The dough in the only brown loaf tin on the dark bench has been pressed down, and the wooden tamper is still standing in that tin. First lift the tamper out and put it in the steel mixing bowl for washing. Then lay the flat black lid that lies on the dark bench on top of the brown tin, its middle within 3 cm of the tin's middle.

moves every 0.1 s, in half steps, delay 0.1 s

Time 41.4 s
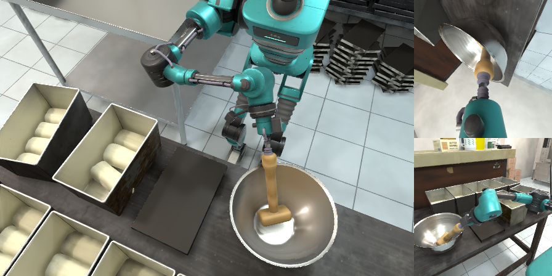C558 R539658343519564425531568566000e467643403

hold
hold
hold
R500500500500500500530
hold
hold
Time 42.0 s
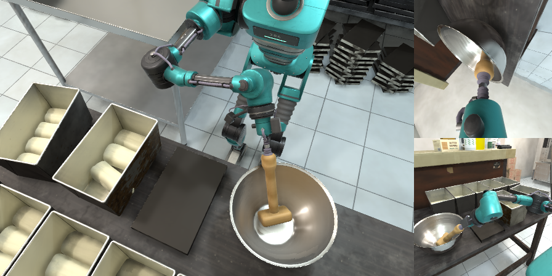C558 R539658343519564425531568566040e467643404

hold
hold
hold
R497490502
R492474506e498506501
R471468505504504502500e491506507
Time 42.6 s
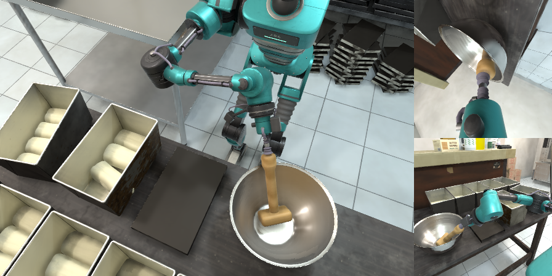C558 R538655343519563425531568566040e467644404

R439476497510512503500
R414490485515520503500
R402506476519522505500
R399516473521522504500
R401520472524524504500
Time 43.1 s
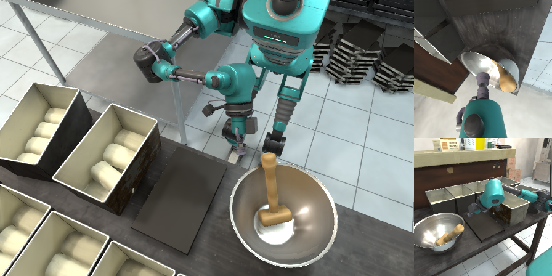C558 R513655338503576435542558570040e460642409

R409522475528522503500
R423524477531518501500
R437524481533516497500
R449524487535512495500
R456526489535510495500e516482482
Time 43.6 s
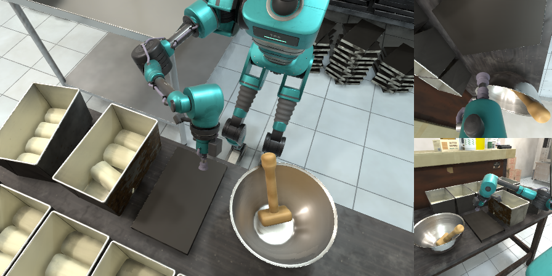C558 R494662332497593463554533578040e461640408

R458526490535512495500e523478477
R458530490533512494500
R460542488533510494500
R467556491530508496500
R475564494523504497500
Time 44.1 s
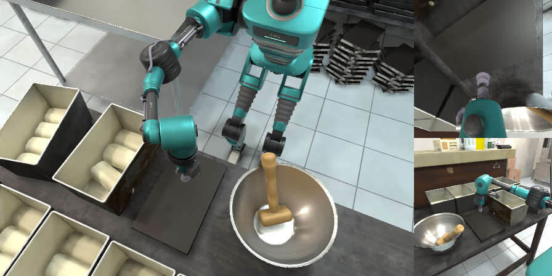C558 R483674329500600493562505578040e470638401

R482560497514502499500
R490544497507502499500
R496524498
R499508498
R500502500500500500500
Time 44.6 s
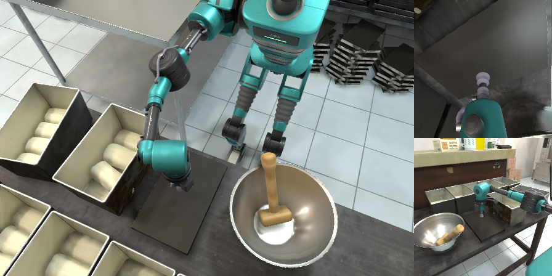C558 R481682328501600499562501578040e474641399

R500500500
hold
R499506498
R499520498
R499534498500500500460
R499542498
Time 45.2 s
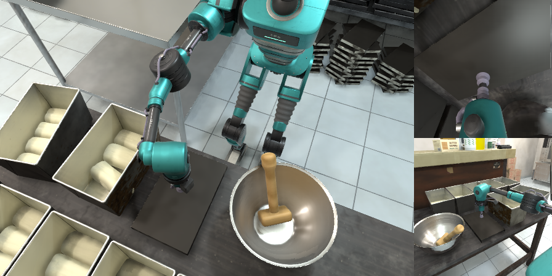C558 R481685328501600499562500578040e474643398

R500542500
R500532500
R500524500
R500518500
R500512500
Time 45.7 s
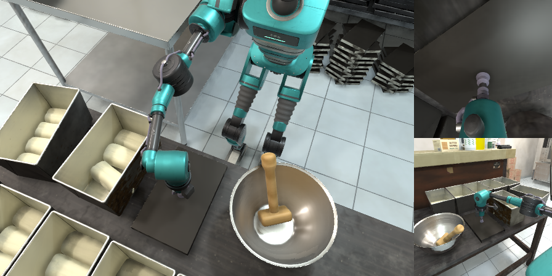C558 R481694328501600499562500578000e476646399

R500508500
hold
hold
R500490500
R500468500
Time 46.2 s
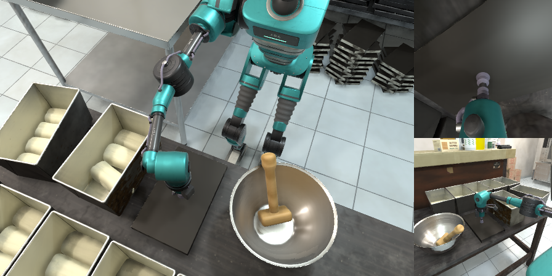C558 R481694328501600499562500578000e475646399

R502434499
R503408500
R500396500
R500394500
R500394500
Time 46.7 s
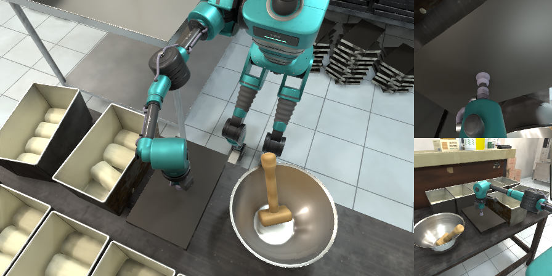C558 R481673328501600499562501578000e474634398

R492398503
R467414516
R438436529
R417466538
R409490540
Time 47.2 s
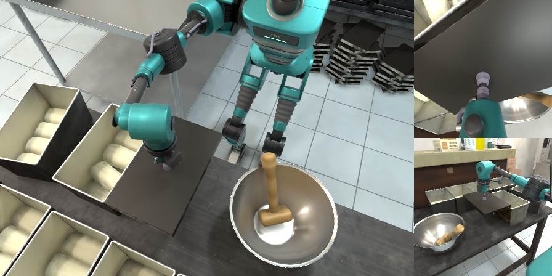C558 R471651332501600499562500578000e468624402

R406498542
R406498542
R406498542
R408500542
R421506535
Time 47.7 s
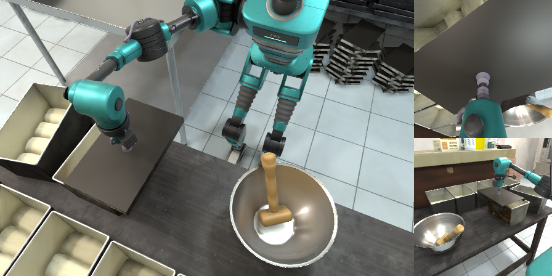C558 R442650345501600499562500578000e457624412

R439512526
R464518516
R483518508
R496510501
hold
